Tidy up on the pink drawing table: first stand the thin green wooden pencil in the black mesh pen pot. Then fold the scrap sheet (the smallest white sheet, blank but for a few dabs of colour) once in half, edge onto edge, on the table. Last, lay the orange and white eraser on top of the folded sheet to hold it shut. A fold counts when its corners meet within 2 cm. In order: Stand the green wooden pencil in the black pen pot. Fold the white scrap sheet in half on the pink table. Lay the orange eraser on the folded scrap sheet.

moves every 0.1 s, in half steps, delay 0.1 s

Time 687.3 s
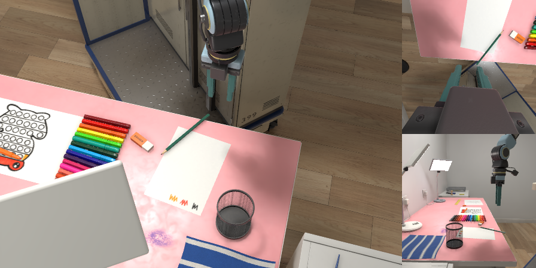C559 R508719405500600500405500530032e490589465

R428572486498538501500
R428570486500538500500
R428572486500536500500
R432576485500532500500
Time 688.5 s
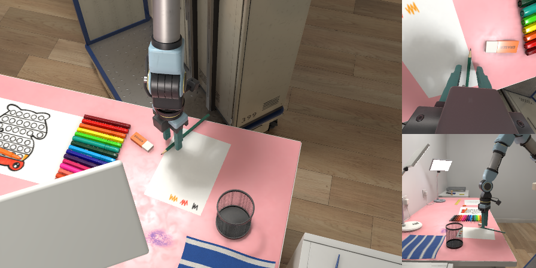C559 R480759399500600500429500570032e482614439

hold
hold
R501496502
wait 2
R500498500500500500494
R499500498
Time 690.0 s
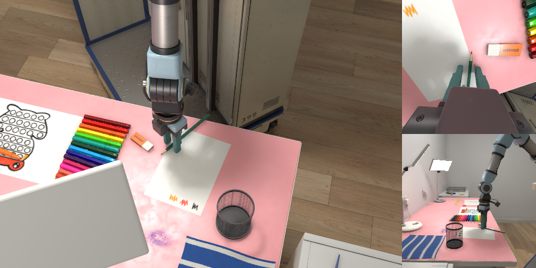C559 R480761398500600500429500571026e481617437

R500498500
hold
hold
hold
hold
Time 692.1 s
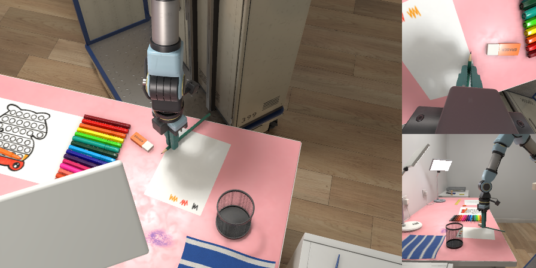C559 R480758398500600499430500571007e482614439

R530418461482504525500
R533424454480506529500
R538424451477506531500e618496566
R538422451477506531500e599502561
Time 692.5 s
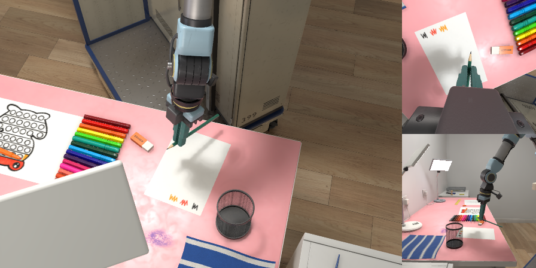C559 R486742390484598489432497574007e502608451

R536424452477506531500e576504552
R534430456479506527500e546502533
R526446465483506522500e519500516
R514464477488504515500e504500507
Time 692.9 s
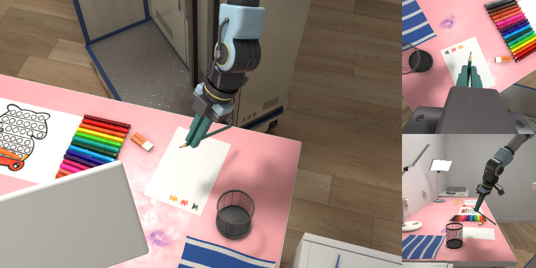C559 R494726380463589475436496577007e518607461

R507482489
hold
hold
hold
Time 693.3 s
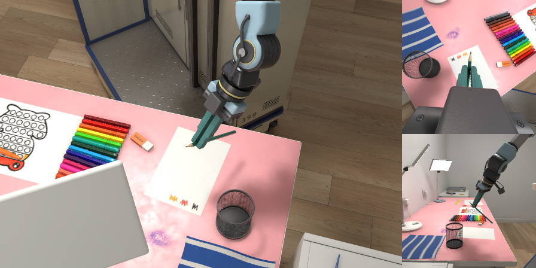C559 R497721377457585471438496578007e519607462

hold
hold
R497502502
R495502503
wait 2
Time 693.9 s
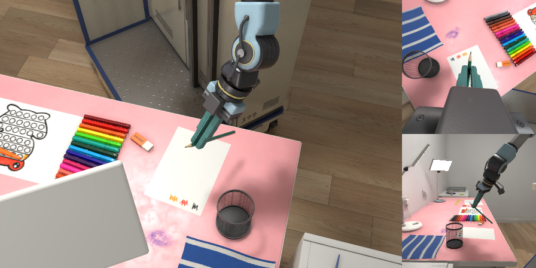C559 R496722377457585471438496578007e519607462

hold
R507490489496502505500e505506497
R515482474492502510500e509512495
R529470456487504517500e515522491
R540456440480506524500e521536485
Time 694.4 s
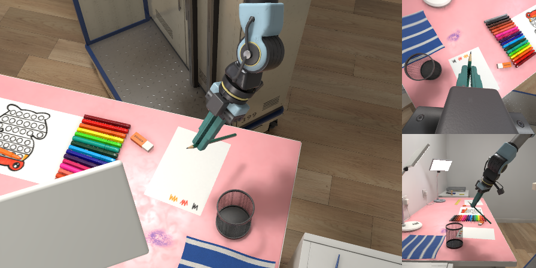C559 R498720375454583469439495579007e519609462

R546448429476506529500e528550480
R548448428477506531500e525560475
R549448430477506531500e518568465
R545446428477506531500e512578458
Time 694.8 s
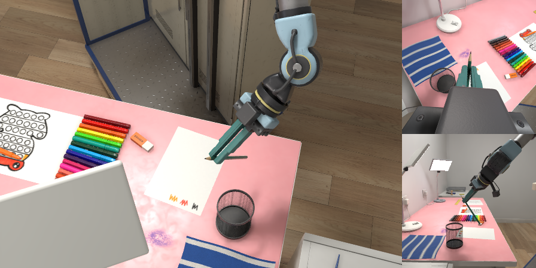C559 R507710361437567461444496582007e524618457

R524450429476506529500e503580456
R500464434476506529500e497582457
R473502453480504524500e491572459
R462544472485502518500e491566466
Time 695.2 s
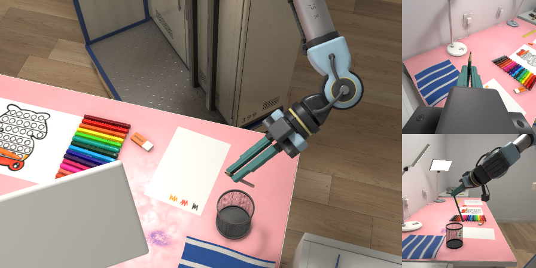C559 R513700346423545455449499586007e525635448

R478578490491500512500e488568470
R503596505
R514592510500500500500
R514578510
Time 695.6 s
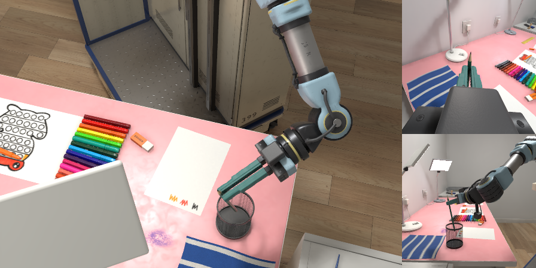C559 R509715343418534453450500587006e523650442

R509558506
R507538503500500500520
R504516502
hold
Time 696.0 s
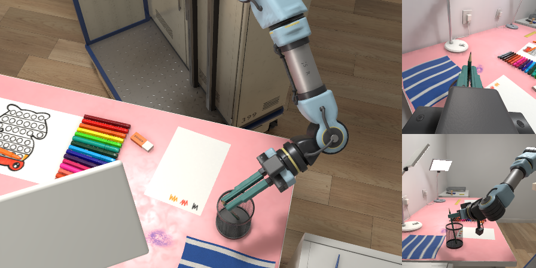C559 R511728344418534453450500587007e525661441

R499498503
hold
R498498501
hold
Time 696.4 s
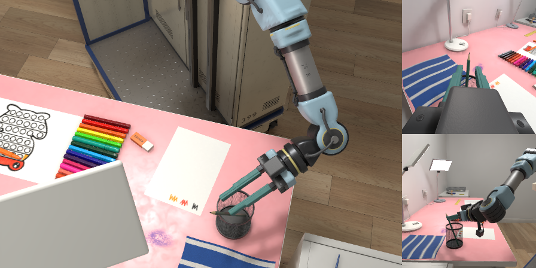C559 R511729344418534453450500587026e525662441

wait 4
R501496502
hold
hold
hold
R511494507
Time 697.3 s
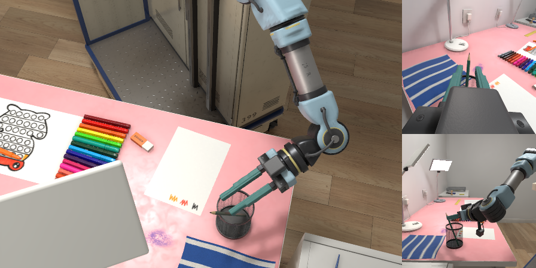C559 R512729344418534453450500587026e525661441

R524488516501500497540
R533478531500504493540e502470503
R530472540501510486540e495452503
R508476540501514476540e485434498
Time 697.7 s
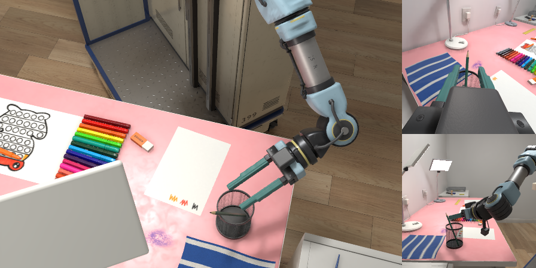C559 R517726349419537455452501588044e526658442

R486486534501518471532
R471492529503520470500
R468496529503520467500
R469498531503520467500
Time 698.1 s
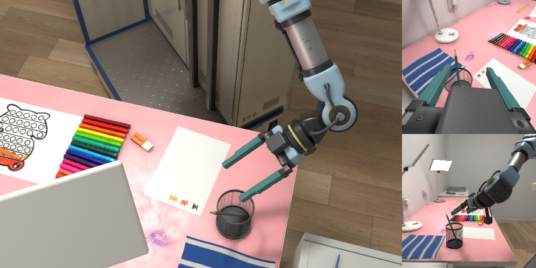C559 R514723356423554466465509593079e521644442

R471502529502520468500
R472510531502520468500
R472512531502520468500
R474514530504520469500
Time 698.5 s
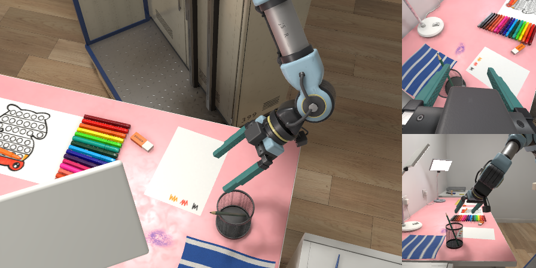C559 R508725362434571477481514597080e511631441

R473514528504520469500
R473514528503520467500
R476512529502520468500
R476512529502518468500
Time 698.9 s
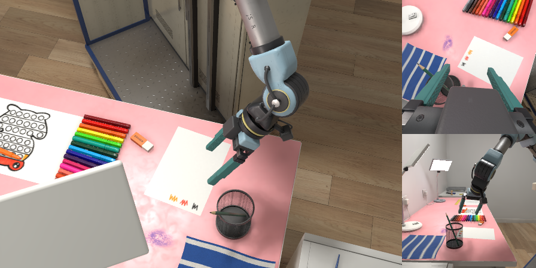C559 R503728368450585487499514599080e500622440

R476514529502518468500
R476516529502520468500
R477522528503520467500
R476526529503520467500
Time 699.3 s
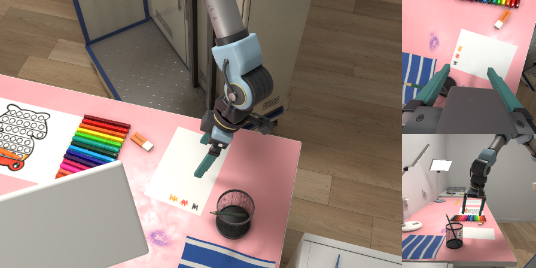C559 R498732374469595494516512598080e488615440

R475532527503518470500
R477544528503518470500
R481556526503518470500
R484574519501514476500
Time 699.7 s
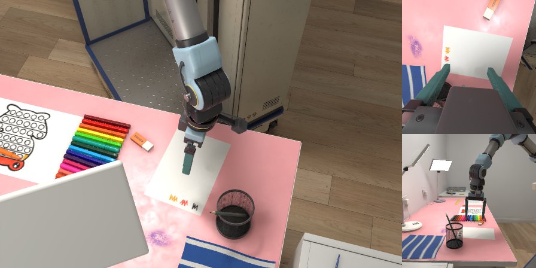C559 R493740380490600499532504595080e474613439

R491584512502508485500
R495570508500504493500
R498546504
R501520502
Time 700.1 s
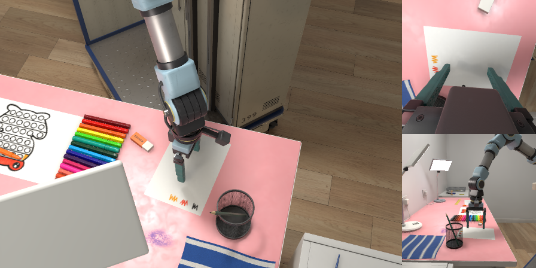C559 R491755382500600500537500593080e467621433

hold
R500498500500500500500
R498498501
hold
R498502501
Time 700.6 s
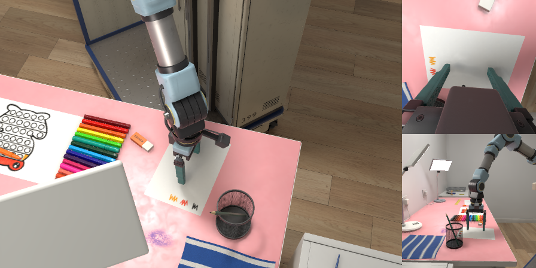C559 R491757382500600500537500593080e468623432

R498508501
R498510501
R498510501
R498510501e494512494
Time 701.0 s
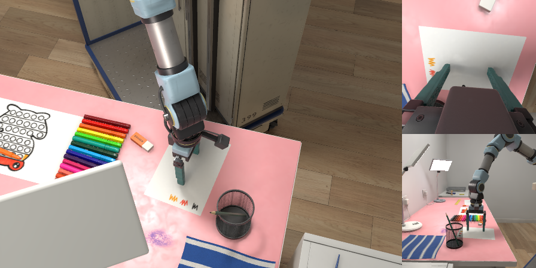C559 R491759382500600500537500593080e468624432

R500510500
R500508500
R500508500500500500500
R500510500
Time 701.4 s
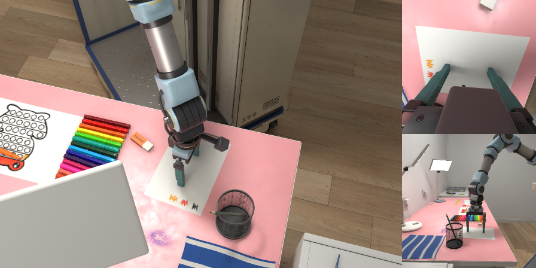C559 R491761382500600500537500593080e467626431

R500498500
hold
hold
hold
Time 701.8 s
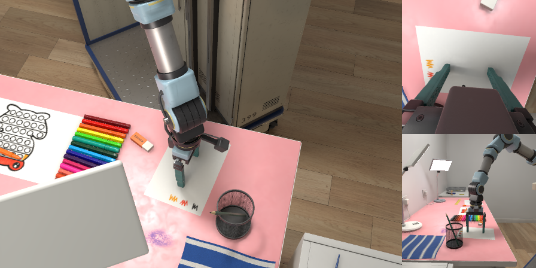C559 R491761382500600500537500593080e467626431

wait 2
R499506503
R499514503
R499516503
R499516503500500500490
R499516503500500500490
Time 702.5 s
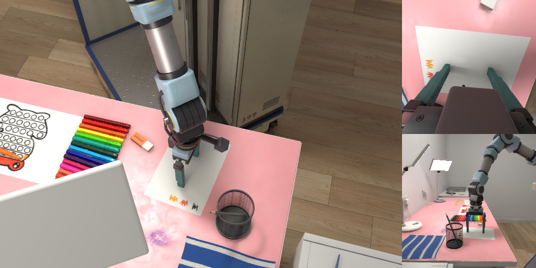C559 R491761382500600500537500593080e467626431

R499516503501500502490
R499516503501500502490
R500516504500500500490
R499516506500500500490
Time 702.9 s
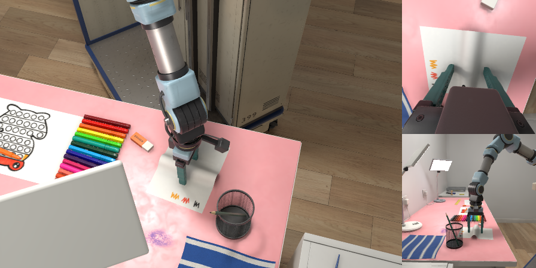C559 R491761381500600500537500593062e468627431

hold
R498516504
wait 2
R498510504
R498506504500500500496
R498502504
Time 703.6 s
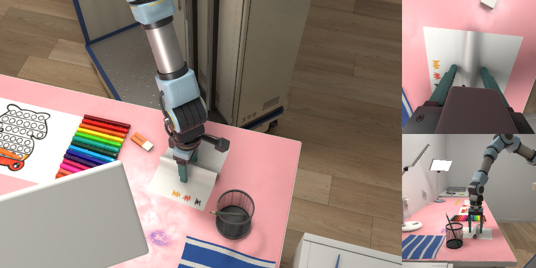C559 R491761382500600500537500593052e467626431

R498498504501500502490
R498496501
R500494500500500500490
R498494501
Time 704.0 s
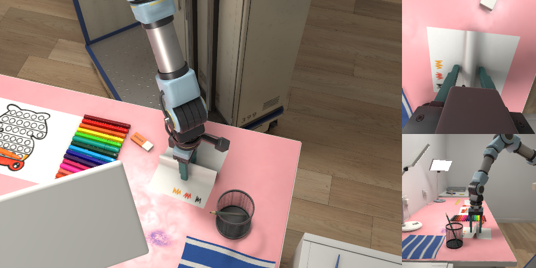C559 R491761382500600500537500593038e468626431

R498492501500500500490
R500492500
R500490500500500500490
R501490502
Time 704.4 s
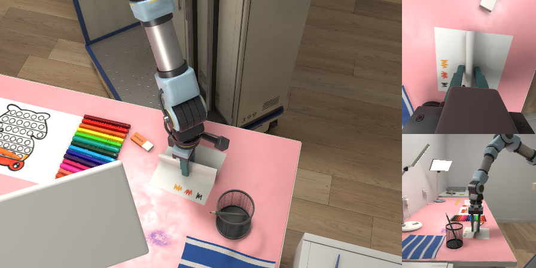C559 R491760382500600500537500593019e467625431

R501488502500500500493
R501488502500500500493
R500488500
R498490501500500500495
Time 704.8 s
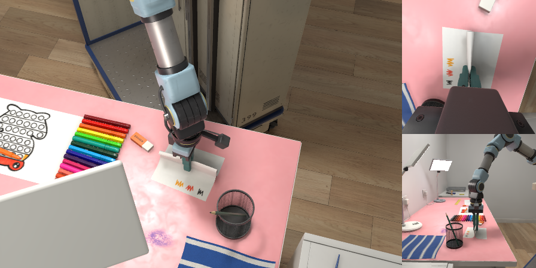C559 R491758382500600500537500593003e467623432

R498488501
R499478498494500501500
R498466497487500506500
R498448497481500507500
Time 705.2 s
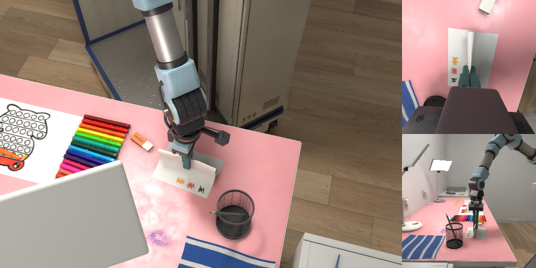C559 R491754382499600497537503593002e468621433

R496436493477500509500e539436544
R495444496479502508500e537446541
R497464499485502507500e528466527
R497482499e516484514
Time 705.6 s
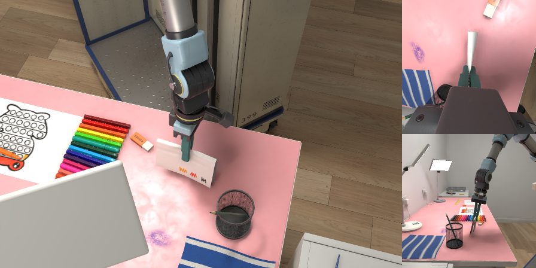C559 R490743381493598483537518591002e475609441

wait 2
R500498500
hold
R500500500495500503500
R498502501489500505500e548496513
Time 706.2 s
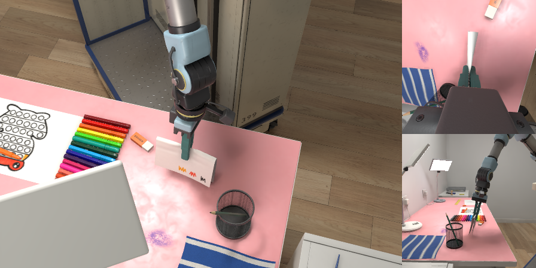C559 R490741380492598481537520591002e477607443

R499504498479498508500
R498506497472498512500
R500506496468500513500
R500502496466500514500
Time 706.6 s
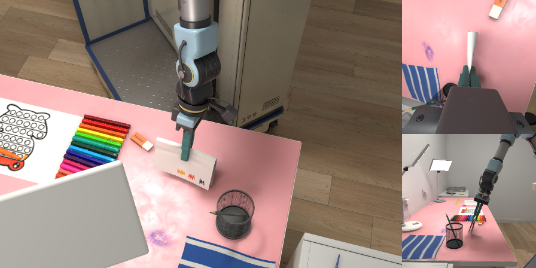C559 R489743380487594469535534587002e493607447

R502498496471500511500e633542548
R501496494477500509500
R500500493479500508500e542522514
R502500496481498507500e513512502
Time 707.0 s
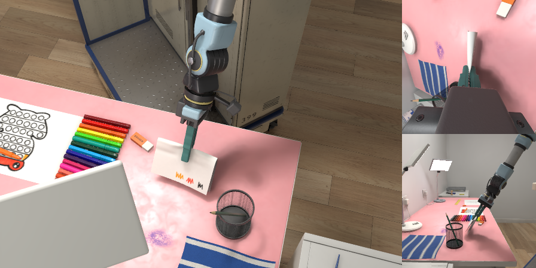C559 R490743379481585451532553579002e519614456

R493500497477500509500e509512499
R492502498471500513500e520524497
R502516508471500513500e521536492
R507534524472500512500e520548483
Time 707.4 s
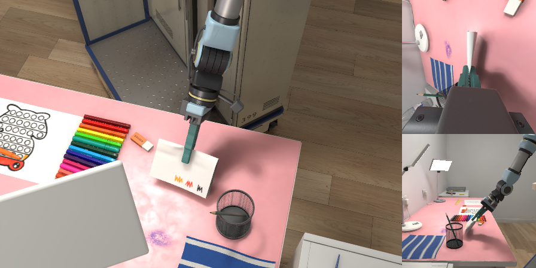C559 R490744378476574437527567569002e523618456

R511542529479500508500e512550478
R509536525488500503515e500536477
R505522516e491520482
R502508508e496506493
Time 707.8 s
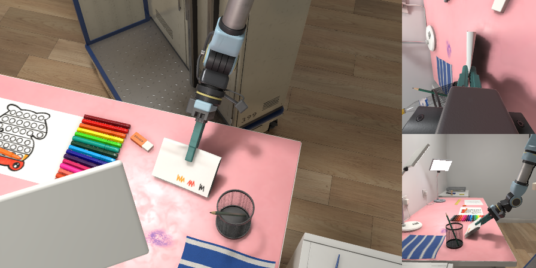C559 R491751383471562427522579558008e525627452

R501500502500500500500e499502498
R500500500500500500506e499500498
R498502501e491498494
R499504503503500498507e485496491
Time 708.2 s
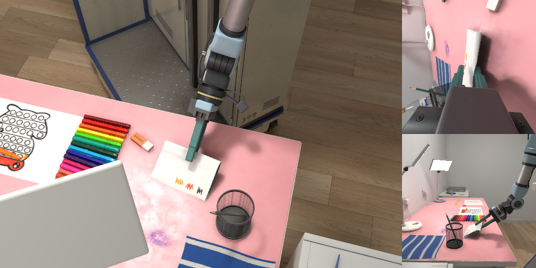C559 R492753384471561427522579557023e524628451

R501508506508500498500e478490488
R504510510513500494507e471484487
R505512516521500492500e458474486
R507508519526500489508e444464485
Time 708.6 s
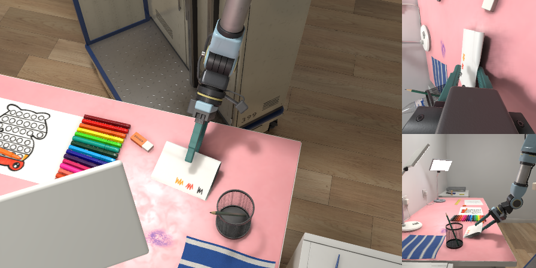C559 R492755385472566430524575561037e520626449

R508504521528500488500e447460490
R508500521530500488500e462462500
R508498521530500488500
R506496517529500489500
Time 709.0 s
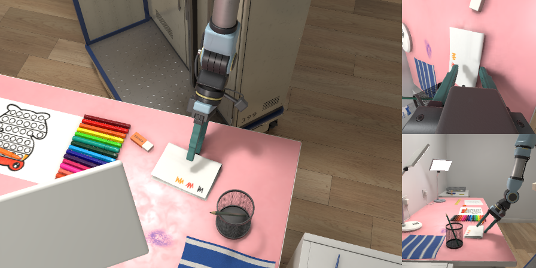C559 R494756389478581445529559575045e510618447

R504496514521500492500
hold
hold
hold
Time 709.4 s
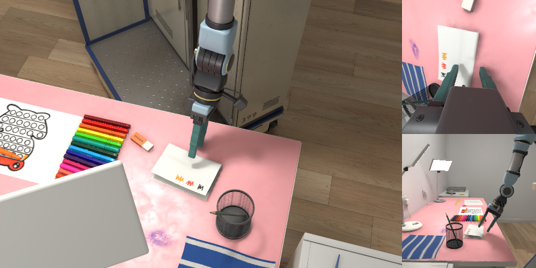C559 R495756392483589457532546583045e509615449

hold
hold
hold
R498498501502500499500
R498490501505504497500
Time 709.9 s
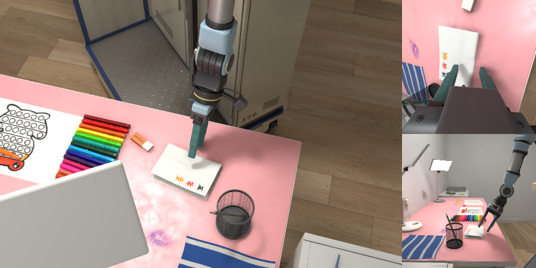C559 R495756392483589458533546583045e509615449

R496478500509506495500
R485470507514510492500
R467466511520516487500
R440476521524518485500
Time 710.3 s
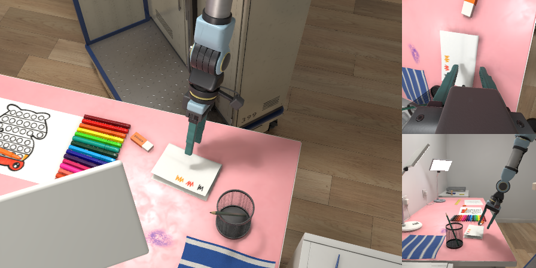C559 R493751393485593466539537584045e510612452

R416488528526520484500
R402498532528520485500
R402500532528520485500
R407506532527518486500
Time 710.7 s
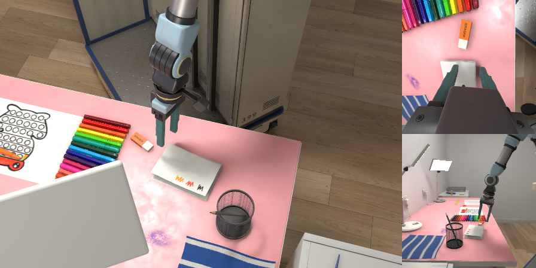C559 R475749398493599486555515582045e501609449

R416514528522516486500
R446522519514510492500
R477526509505504497500
R497520502
